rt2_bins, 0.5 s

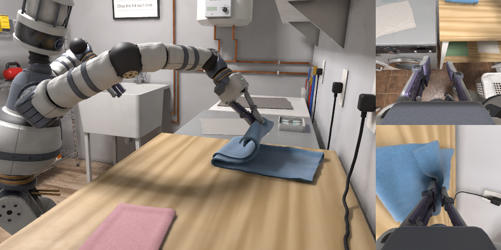R 581 -480 111, 34 -61 -72, 37 -62 69, 8. L 295 16 143, 47 -49 -73, -72 -70 0, 37. Camera 34 -1125 322, 43 86 -26, 89 -45 1

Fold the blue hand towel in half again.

0 152 86 95 117 123 127 245 128 128 128 128 128 128 177
